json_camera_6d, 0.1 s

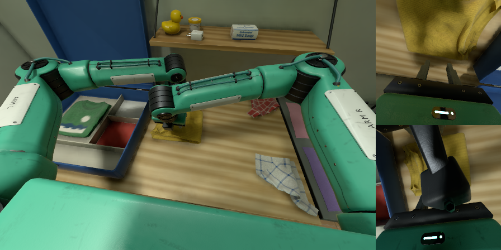R -57 -1 572, 5 29 96, 99 12 -9, 44. L -35 -114 662, 4 37 93, -99 -12 9, 44. Base. Head 9 52. Camera 555, 0 -62 -79
{"right": {"position": [-0.057, -0.001, 0.572], "rotation": [0.140, -0.951, 0.277, 0.989, 0.120, -0.088], "gripper": 0.044}, "left": {"position": [-0.035, -0.114, 0.662], "rotation": [-0.145, 0.922, -0.360, -0.988, -0.118, 0.094], "gripper": 0.044}, "base": [0.000, 0.000, 0.000], "head": [0.152, 0.900]}

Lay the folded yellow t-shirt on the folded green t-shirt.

{"right": {"position": [-0.025, 0.007, 0.576], "rotation": [0.149, -0.942, 0.302, 0.988, 0.134, -0.071], "gripper": 0.044}, "left": {"position": [-0.004, -0.106, 0.665], "rotation": [-0.152, 0.910, -0.386, -0.988, -0.133, 0.076], "gripper": 0.044}, "base": [0.000, 0.000, 0.000], "head": [0.149, 0.899]}
